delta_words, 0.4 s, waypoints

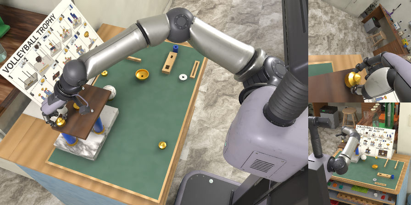R -292 685 401, 0 100 0, -96 0 -28, 7, tips 4 27 104, 20 55 106, 6 38 59, -9 35 52. Base. Camera 866, 0 83 56, 100 1 0

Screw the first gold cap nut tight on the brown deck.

R right 1 ccw 1 close 7t512510496i495487496m500500499r500500499 B500500500
